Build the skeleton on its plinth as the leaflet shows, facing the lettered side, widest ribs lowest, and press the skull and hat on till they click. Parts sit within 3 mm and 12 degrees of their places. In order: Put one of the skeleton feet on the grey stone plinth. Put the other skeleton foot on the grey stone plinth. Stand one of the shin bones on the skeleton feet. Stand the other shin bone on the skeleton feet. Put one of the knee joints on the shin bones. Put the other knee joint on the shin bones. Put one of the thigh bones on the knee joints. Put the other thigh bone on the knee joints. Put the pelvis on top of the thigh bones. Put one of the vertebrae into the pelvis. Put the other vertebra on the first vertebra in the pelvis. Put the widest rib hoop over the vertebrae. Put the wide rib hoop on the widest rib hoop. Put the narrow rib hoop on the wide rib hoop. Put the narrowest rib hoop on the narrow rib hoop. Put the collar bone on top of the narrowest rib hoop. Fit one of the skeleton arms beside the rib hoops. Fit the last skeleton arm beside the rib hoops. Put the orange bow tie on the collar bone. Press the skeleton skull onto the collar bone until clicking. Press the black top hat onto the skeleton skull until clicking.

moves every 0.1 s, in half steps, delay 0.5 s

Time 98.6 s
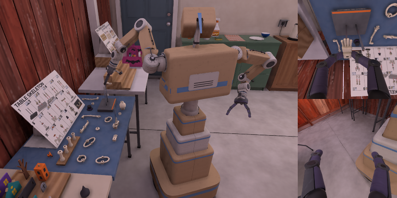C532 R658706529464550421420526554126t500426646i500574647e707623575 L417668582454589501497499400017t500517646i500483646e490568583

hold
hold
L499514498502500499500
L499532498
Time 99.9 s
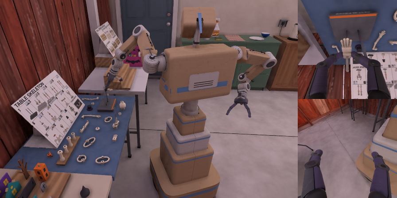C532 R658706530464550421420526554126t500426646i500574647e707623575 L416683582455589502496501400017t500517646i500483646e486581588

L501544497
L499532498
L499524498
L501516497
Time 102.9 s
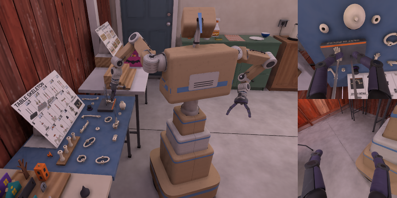C532 R658706529464550421420526554126t500426646i500574647e707623575 L429698571482598499491498400026t500523646i500480646e479592589

L501504497
hold
hold
hold
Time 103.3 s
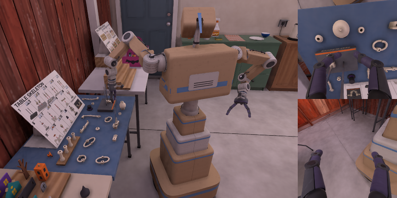C532 R658706529464550421420526554126t500426646i500574647e707623575 L432697564498600497488497401031t500524646i500477646e468589584

L501482497t500503500i500496500
L499464491500498500500
L496450472500492500500
L490440450501484502500
L484444425502472503500
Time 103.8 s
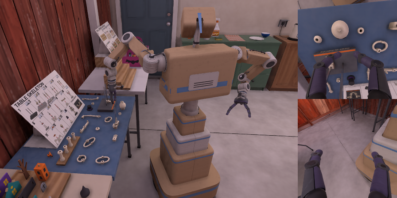C532 R658706529464550421420526554126t500426646i500574647e707623575 L432698564499600497488497401031t500524646i500477646e467590584

L482456407500462504500
L486466398499458503500
L491470395499456503500
L496474392500452504500
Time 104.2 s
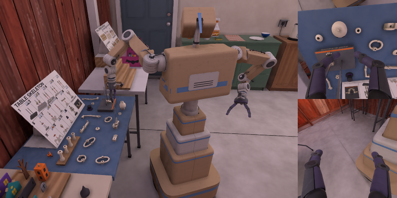C532 R658706530464550421420526554126t500426646i500574647e707623575 L431690560498600497492497400037t500527646i500473646e467582581

L500478391499450506500
L507486394498450504500
L512492391496448505500e456494438
L518502392494446506500
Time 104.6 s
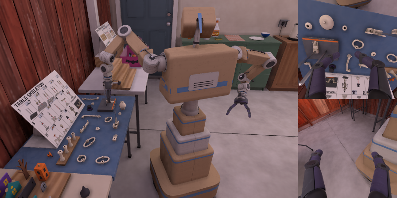C532 R658706529464550421420526554126t500426646i500574647e707623575 L429681543496600497516498401038t500527646i500473646e461577574

L525516397493446507500
L531534405491446508500
L534552418491446508500
L535566431490448506500
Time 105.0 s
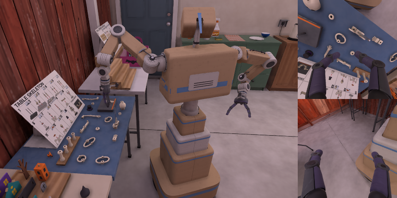C532 R658706529464550421420526554126t500426646i500574647e707623575 L429677519494600495551499414038t500527646i500473646e451574561

L533572444490452506500
L528568459492460505500
L521558470492468503500
L515546479492472503500
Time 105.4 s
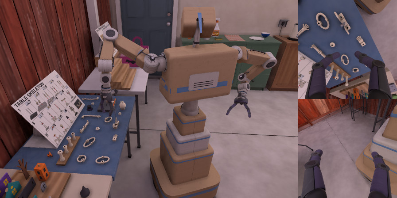C532 R658706529464550421420526554126t500426646i500574647e707623575 L435681497493599488582499442038t500527646i500473646e441577547

L510536486494476501500
L507526493496482500500
L504516495498486501500
L502508496498492501500
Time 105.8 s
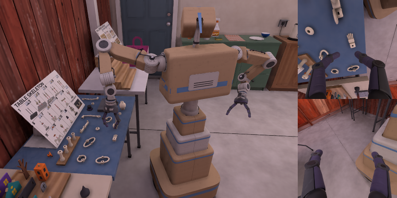C532 R657706529464550421420526554126t500426646i500574647e707623575 L442696484494598479597500475038t500527646i500473646e433590536

L502504499500496500500
hold
hold
hold
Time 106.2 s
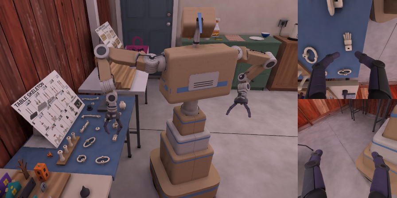C532 R658706529464550421420526554126t500426646i500574647e707623575 L444705481498597474600500493038t500527646i500473646e431596532

hold
hold
L503498501
hold
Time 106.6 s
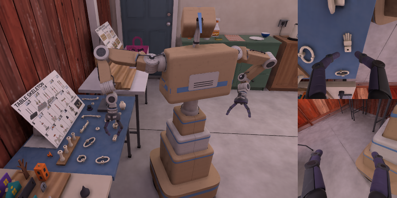C532 R658706529464550421420526554126t500426646i500574647e707623575 L445707481499597474600501497038t500527646i500473646e431596532

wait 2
L501510497
L503522498497498499500
L503526498
L500526500e496504472
L500522500e497502469
L503514501e499506479
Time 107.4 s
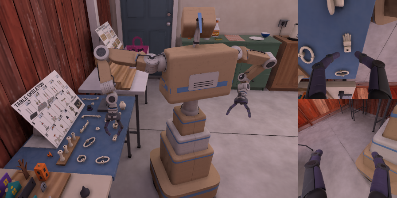C532 R658706529464550421420526554126t500426646i500574647e707623575 L445707481499597474600501497038t500527646i500473646e431596532

L502508499e499504484
L500506500e500504488
Le500504493
L502500499
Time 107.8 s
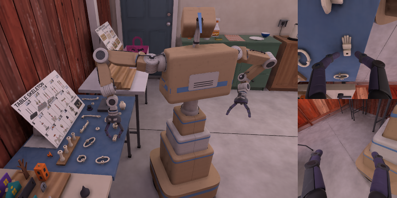C532 R657706529464550421420526554126t500426646i500574647e707623575 L445713481499596473600500498038t500527646i500473646e430599527

hold
Lt500501500
Lt500495500i500504500
L499500498
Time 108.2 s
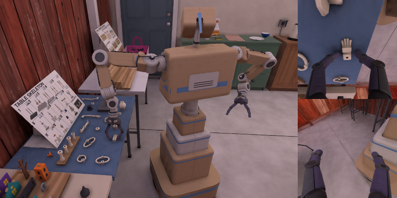C532 R658706529464550421420526554126t500426646i500574647e707623575 L445715481499596473600500498038t500527646i500473646e430599524

L497500499
L497500499t500495500i500504500
Lt500495500i500504500
Li500504500
Lt500495500i500504500
Lt500495500i500504500
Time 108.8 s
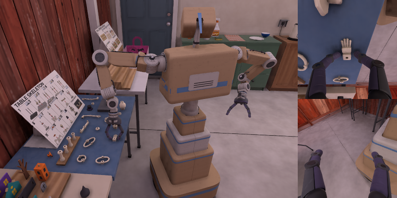C532 R658706529464550421420526554126t500426646i500574647e707623575 L445715481499596473600500498032t500524646i500475646e430599524

Li500504500
Lt500497499i500504499
Lt500491496i500513495
L499500498t500485493i500522490
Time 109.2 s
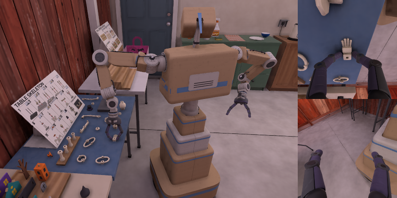C532 R658706529464550421420526554126t500426646i500574647e707623575 L445715481499596473600500498023t500519646i500479646e430599524

L499488498t500484493i500524489
L500474500500504500500t500490496i500517494
L502456499500514500500t500495498i500510497
L503440501503526501500
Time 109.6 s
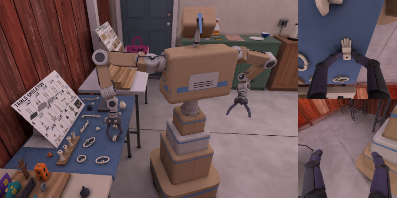C532 R658706529464550421420526554126t500426646i500574647e707623575 L445715481499596473600500498019t500517646i500481646e430599524

L501428502504538500500t500493497i500511496
L494422506504546500500t500491497i500514495
L478420521506552499500t500489496i500516494
L460422534505556497500t500488495i500519492
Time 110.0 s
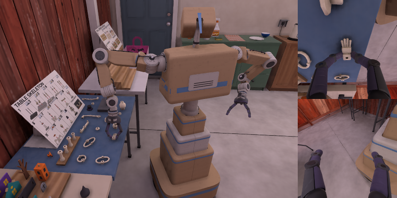C532 R657706529464550421420526554126t500426646i500574647e707623575 L445710481498596473600500493017t500515645i500482646e430596527

L447426547505558497500t500486494i500521491
L439436557503554498500t500485493i500523490
L441444568502552499500
L447450578502550499500t500487495i500520492
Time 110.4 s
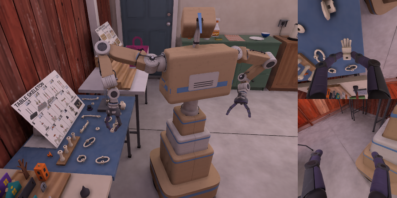C532 R658706529464550421420526554126t500426646i500574647e707623575 L444696482491597477594500467017t500516645i500482646e432590533

L455456587500548500500t500493498i500512496
L465464591499546503500t500495498i500510497
L474468594500542504500t500494498
L479470598499540503500
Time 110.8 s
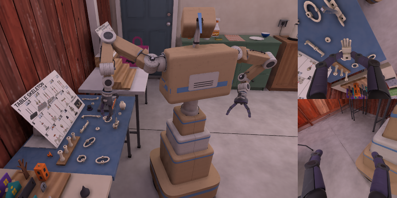C532 R658706529464550421420526554126t500426646i500574647e707623575 L431681494485598484572500431016t500515645i500482646e439578544

L484474599499538503500e564484554
L487476605500538504500e566486546
L490478605500534504500e563492541
L492482600501530502500
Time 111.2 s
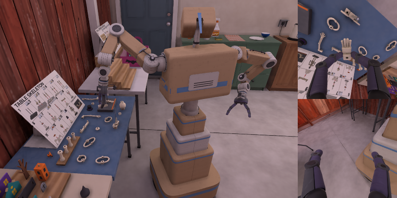C532 R658706529464550421420526554126t500426646i500574647e707623575 L422672513479597490543500410017t500516646i500482646e450571559

L493484594500526500500
L495488586502520499500
L497492568
L499496550
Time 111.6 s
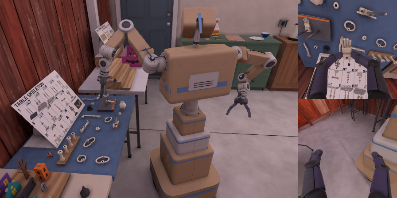C532 R658706529464550421420526554126t500426646i500574647e707623575 L418667536475597496515500401017t500516646i500482646e465568571

L498500534
L498502523
L497502511501502502500
L499504503
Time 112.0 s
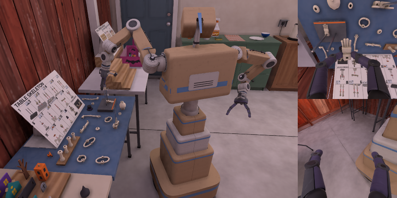C532 R658706530464550421420526554126t500426646i500574647e707623575 L417664557474597500498499400017t500516646i500482646e476568578

hold
L499500498
hold
hold
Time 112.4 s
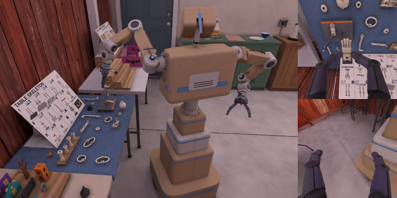C532 R658706529464550421420526554126t500426646i500574647e707623575 L416664564474597500498500400017t500516646i500482646e479570580

hold
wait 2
L498498497
hold
hold
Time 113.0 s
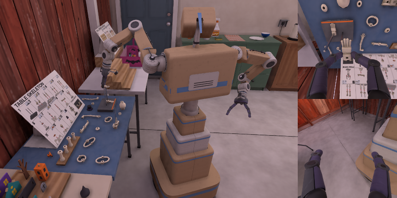C532 R658706529464550421420526554126t500426646i500574647e707623575 L416665565474596501497500400017t500516646i500482646e479570581

hold
L502500511
L502502522
L503504524501498497500
L502504518
L499504510
L499504503
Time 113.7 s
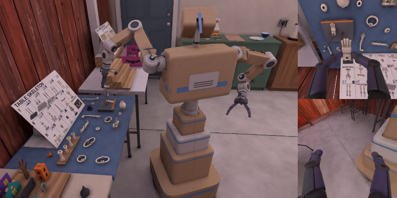C532 R658706529464550421420526554126t500426646i500574647e707623575 L416665564474596501497500400017t500516646i500482646e479570581

L500504500
L499504498
L498504497
L500504496
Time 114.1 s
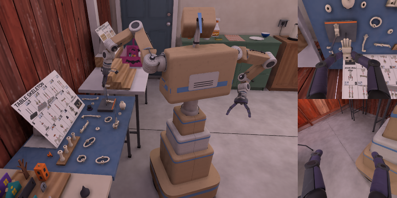C532 R658706530464550421420526554126t500426646i500574647e707623575 L417666569475597500498500400017t500516646i500482646e480572582

L501506497
L501506497
L499504498
L499504498
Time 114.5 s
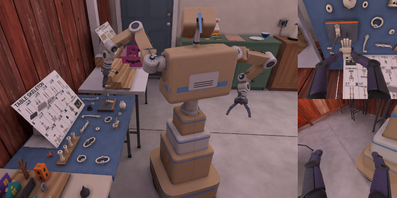C532 R658706529464550421420526554126t500426646i500574647e707623575 L417668570475597501498500400017t500516646i500482646e480573582

hold
L501500497
hold
hold
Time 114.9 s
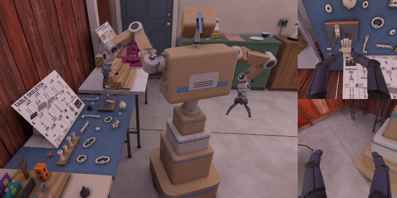C532 R658706529464550421420526554126t500426646i500574647e707623575 L417669570475597501498500400017t500516646i500482646e480573583

L499514498500502500500
L499532498
L499546498502502499500
L498554497
L500560496
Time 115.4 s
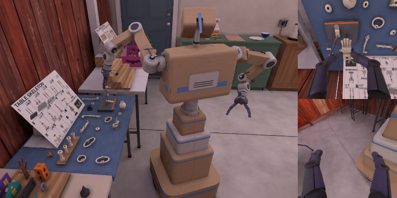C532 R658706529464550421420526554126t500426646i500574647e707623575 L417670570475597501498500400017t500516646i500482646e479574583

L501560497t500491497i500512496
L499560498t500490496i500515494
L499560498t500488495i500518493
L501558497t500487494i500520491e486542504
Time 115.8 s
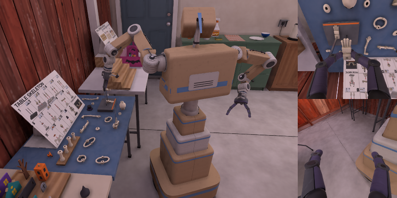C532 R658706529464550421420526554126t500426646i500574647e707623575 L417678570475597501497501400017t500516646i500482646e476581585

L501558497t500485493i500522490e488542503
L501550497t500487495i500520492e489542502
L501542497t500486494i500522491e491536501
L499532498t500488495i500520492
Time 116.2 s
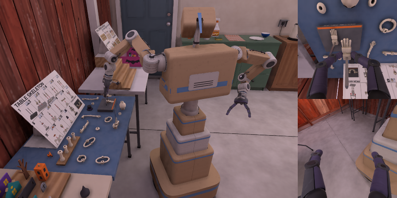C532 R658706529464550421420526554126t500426646i500574647e707623575 L417690570476597501497501400017t500516646i500482646e473589586

L499522498t500493497i500512496
L501514497t500494498i500510497
L501508497
L499504498
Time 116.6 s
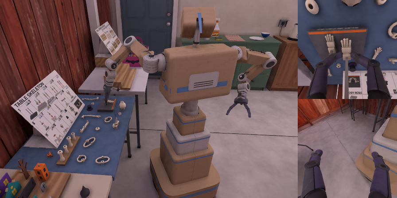C532 R658706529464550421420526554126t500426646i500574647e707623575 L417703570476597501497501400016t500515645i500482646e470598587

L499500498
hold
hold
Lt500497499i500505498
